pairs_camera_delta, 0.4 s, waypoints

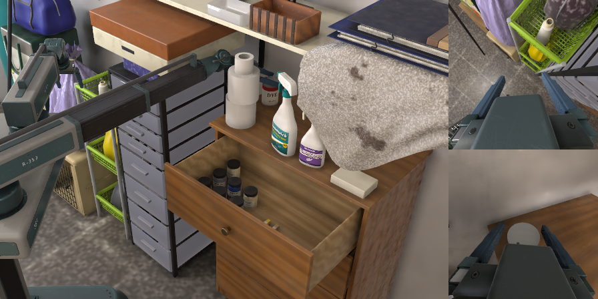R 189 -264 2004, 86 22 47, 28 57 -78, 80. L -635 -265 2188, -1 49 87, 100 -1 2, 80. Camera 1279, 0 -81 -58

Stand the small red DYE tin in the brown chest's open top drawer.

R: position x=-8 y=+15 z=+7 rotation rx=-1.5 ry=-2.5 rz=+3.6 | L: position x=+0 y=+0 z=+0 rotation rx=-0.1 ry=+0.0 rz=+0.0
